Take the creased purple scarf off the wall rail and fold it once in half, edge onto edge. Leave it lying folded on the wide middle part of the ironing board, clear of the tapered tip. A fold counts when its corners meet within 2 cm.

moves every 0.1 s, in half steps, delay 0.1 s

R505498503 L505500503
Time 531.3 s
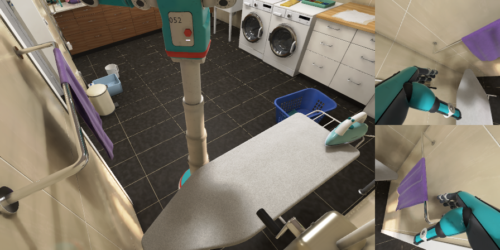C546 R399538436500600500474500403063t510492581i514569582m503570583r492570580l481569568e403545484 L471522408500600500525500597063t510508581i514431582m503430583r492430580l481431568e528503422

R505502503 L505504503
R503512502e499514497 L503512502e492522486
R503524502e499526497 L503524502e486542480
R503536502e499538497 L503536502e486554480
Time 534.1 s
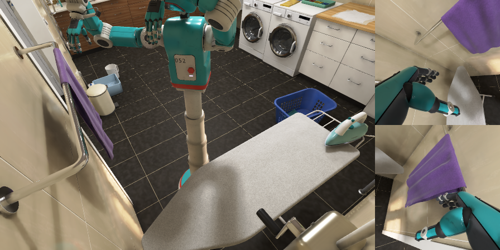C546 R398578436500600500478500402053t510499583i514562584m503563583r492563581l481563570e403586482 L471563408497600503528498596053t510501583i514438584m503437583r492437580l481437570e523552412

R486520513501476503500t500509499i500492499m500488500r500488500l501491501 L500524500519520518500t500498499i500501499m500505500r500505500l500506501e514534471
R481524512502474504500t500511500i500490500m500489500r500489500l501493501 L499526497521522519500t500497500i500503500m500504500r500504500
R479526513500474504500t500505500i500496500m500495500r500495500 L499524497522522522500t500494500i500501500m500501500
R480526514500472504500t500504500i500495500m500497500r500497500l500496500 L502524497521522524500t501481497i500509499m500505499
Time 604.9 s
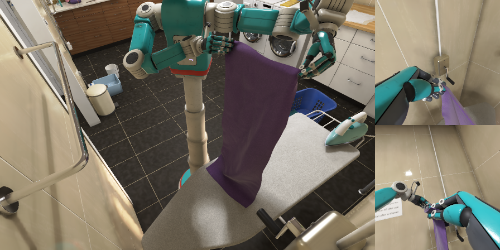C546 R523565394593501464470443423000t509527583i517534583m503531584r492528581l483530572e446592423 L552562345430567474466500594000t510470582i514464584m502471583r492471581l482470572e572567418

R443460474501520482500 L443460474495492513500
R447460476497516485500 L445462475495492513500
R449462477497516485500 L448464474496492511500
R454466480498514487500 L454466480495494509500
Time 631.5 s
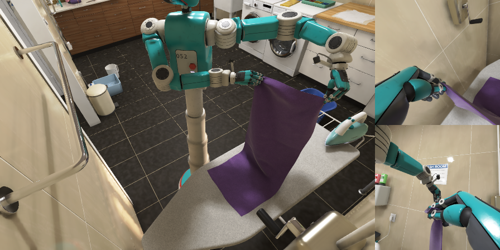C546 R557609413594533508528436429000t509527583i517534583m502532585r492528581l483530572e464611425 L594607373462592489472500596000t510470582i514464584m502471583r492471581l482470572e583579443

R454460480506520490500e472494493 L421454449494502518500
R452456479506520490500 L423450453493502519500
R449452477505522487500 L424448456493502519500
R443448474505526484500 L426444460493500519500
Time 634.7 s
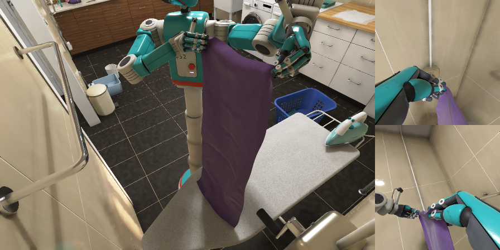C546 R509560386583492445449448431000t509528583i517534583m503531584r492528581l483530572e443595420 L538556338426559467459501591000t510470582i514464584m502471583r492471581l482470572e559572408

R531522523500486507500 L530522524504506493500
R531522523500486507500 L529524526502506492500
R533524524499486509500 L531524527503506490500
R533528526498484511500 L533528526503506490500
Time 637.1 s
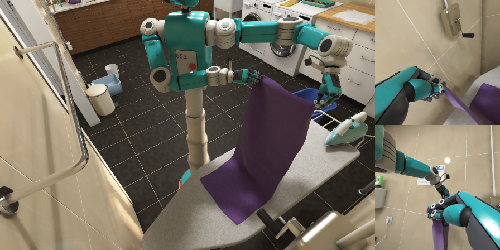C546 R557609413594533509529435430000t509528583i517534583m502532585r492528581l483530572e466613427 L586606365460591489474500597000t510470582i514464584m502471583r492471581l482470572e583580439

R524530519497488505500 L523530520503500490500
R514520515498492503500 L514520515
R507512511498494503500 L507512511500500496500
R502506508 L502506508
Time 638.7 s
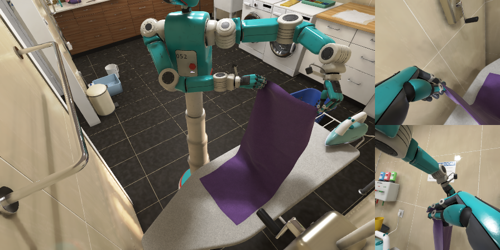C546 R564617417591538517539435435000t509528583i517534583m502532585r492528581l483530572e472617431 L592614369467594491474500597000t510470582i514464584m502471583r492471581l482470572e583579441

R498514503e505514499 L495514504e500522493
R497522505e505520496 L495522504e500528493
R497528505e503526495 L498530503e500534493
R496536502e505532496 L498536503e500540493
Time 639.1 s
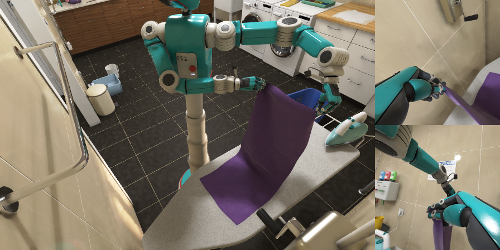C546 R564621417591538517539435435000t509528583i517534583m502532585r492528581l483530572e472622431 L592618369467594491474500597000t510470582i514464584m502471583r492471581l482470572e583584441

R496544502e504540500 L495542504e500544493
R497550505e505548507 L495550504e500544493
R497548505e506548506 L497548505e498544492
R497544505e504542500 L498544503e498544492
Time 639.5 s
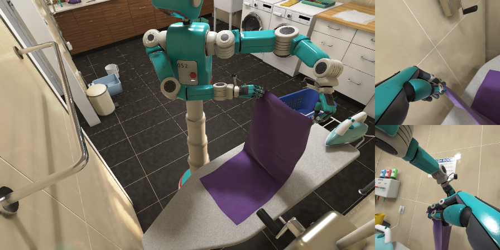C546 R564630417591537517539435435000t509528583i517534583m502532585r492528581l483530572e473629431 L592627369467594491474500597000t510470582i514464584m502471583r492471581l482470572e583591441

R497540505e504538498 L498540503e500546493
R496538502e505538499 L498540503e499544495
R498536503e504536498 L497536505e499542495
R497538505e504538498 L497538505e499544495
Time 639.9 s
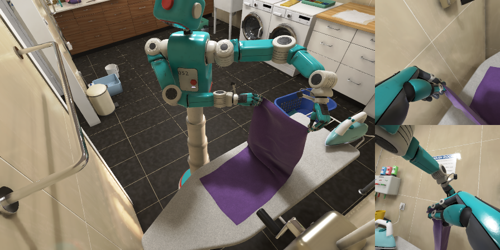C546 R564641417591538517539435435000t509528583i517534583m502532585r492528581l483530572e473640430 L592637369467594491474500597000t510470582i514464584m502471583r492471581l482470572e583602441

R497542505e504542500 L496540502e500544493
R497540505e504540498 L496540502e498544492
R497540505e504540498 L498542503e500546493
R498538503e504540498 L497540505e499546495
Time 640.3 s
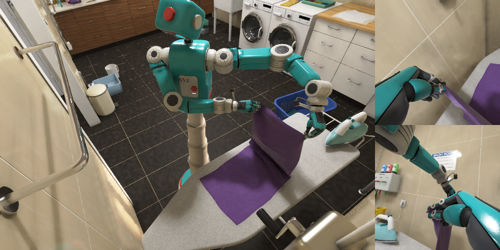C546 R564650417591538517539435435000t509528583i517534583m502532585r492528581l483530572e472648430 L592646369467594491474500597000t510470582i514464584m502471583r492471581l482470572e583610441

R496540502e504542498 L497540505e499546495
R495544504e503544499 L498544503e500548493
R497542505e503540499 L496542502e500546493
R498538503e505538499 L496538502e500544493
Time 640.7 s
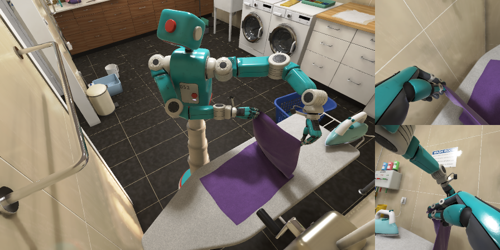C546 R564659417591537517539435435000t509528583i517534583m502532585r492528581l483530572e472657429 L592656369467594491474500597000t510470582i514464584m502471583r492471581l482470572e583619441

R498536503e504538498 L498536503e499542495
R497538505e504540498 L497540505e499544495
R497538505e502538497 L497538505e499544495
R497540505e504540498 L498538503e500544493
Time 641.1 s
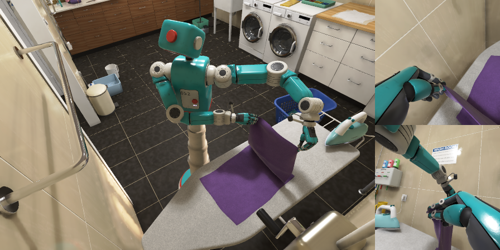C546 R564667417591538517539435435000t509528583i517534583m502532585r492528581l483530572e472664429 L592664369467594491474500597000t510470582i514464584m502471583r492471581l482470572e583626441

R498540503e504542498 L498540503e500544493
R498540503e504540498 L496542502e500546493
R498538503e504538498 L496540502e500544493
R497536505e502538497 L498536503e499542495
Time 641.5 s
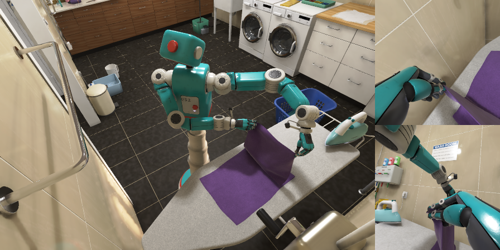C546 R564676417591537517539435435000t509528583i517534583m502532585r492528581l483530572e473672428 L592672369467594491474500597000t510470582i514464584m502471583r492471581l482470572e583635441

R495540504e503542499 L497540505e499544495
R495538504e504540498 L497538505e499542495
R498538503e504538498 L498536503e500542493
R498538503e504540498 L498538503e498542492
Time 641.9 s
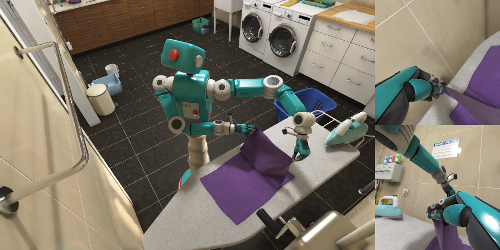C546 R564685417591538517539435435000t509528583i517534583m502532585r492528581l483530572e472683427 L592682370467594491474500597000t510470582i514464584m502471583r492471581l482470572e583645441

R498538503e504542498 L496538502e500544493
R498534503e503538495 L496534502e499544495
R498526503e503532490 L498528503e499542495
R497518505e501524494 L498520503e499532495
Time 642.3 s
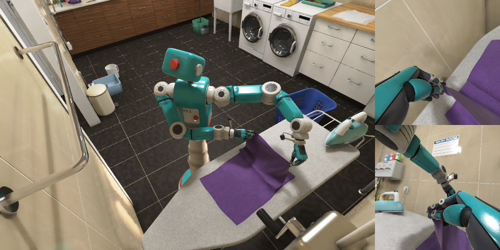C546 R564694417591538517539435435000t509528583i517534583m502532585r492528581l483530572e472691425 L592690369467594491474500597000t510470582i514464584m502471583r492471581l482470572e582653441

R497510505e503514499 L498510503e499518495
Re503506502 Le500508493
hold
hold
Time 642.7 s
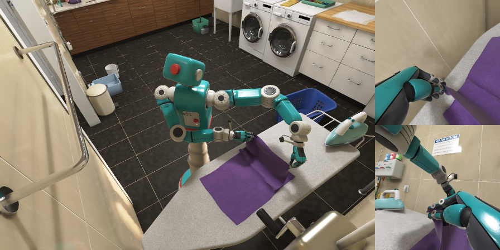C546 R564696417591538517539435435000t509528583i517534583m502532585r492528581l483530572e472693425 L592692369467594491474500597000t510470582i514464584m502471583r492471581l482470572e582655441

R496500502 L496500502
R491500499500504500500 L491502499
R482502494501510503500 L483504493499500502500
R469504486501516505500e480498491 L471506483500502504500
R459506479503522506500e470502492 L459510474499504506500
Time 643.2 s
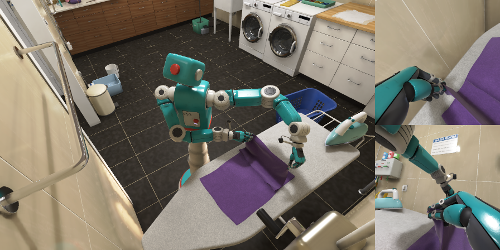C546 R562696416591538514537435433000t509528583i517534583m502532585r492528581l483530572e471692424 L591693368466594491474500597000t510470582i514464584m502471583r492471581l482470572e582655440

R449508473504528509500e465508496 L449512468498504508500
R442510469503534511500e461514503 L444514465498504508500
R440510468503534511500e463520508 L440516463498504508500
R440510468505534512500e466526515 L440516463498504508500
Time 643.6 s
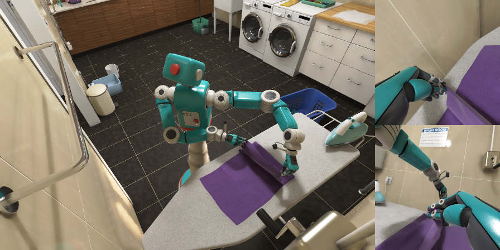C546 R551698409589545494525440424000t509528583i517534583m502532585r492528581l483530572e461695424 L579696360460591491478500597000t510470582i514464584m502471583r492471581l482470572e581660433

R444510470505534512500e474530522 L445514463498504508500
R449510473506534510500e483530525 L450514466498504508500
R457512475509534508500e492524521 L456514472499506506500
R462512478513534505500e499516513 L460514477498506503500
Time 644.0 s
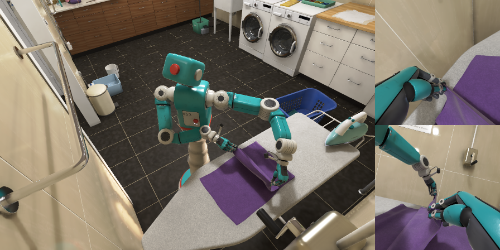C546 R540701402582552476512444418000t509528583i517534583m502532585r492528581l483530572e456700427 L569699353455589491480500598000t510470582i514464584m502471583r492471581l482470572e579664428

R466512483514534504500e505512512 L465514480499506502500
R471512486515534502500e510510510 L470514480499504502500
R473512487515534502500 L472512481499504502500
R471512486517534503500 L472512484500506500500
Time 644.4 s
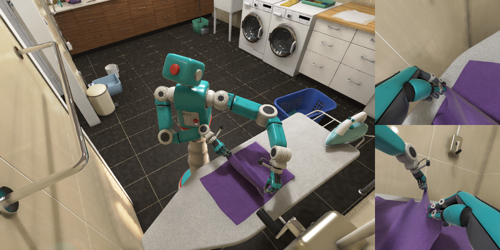C546 R533704397573557463492453412000t509528583i517534583m502533585r492528581l483530572e457703430 L562702348453588493484500599000t510470582i514464584m502471583r492471581l482470572e576669422

R471510486517534503500 L472512484500506500500
R473510487515534502500 L471512483499506502500
R472512484515534502500 L471512483499506502500
R472512484517532503500e517496498 L471514483500506500500
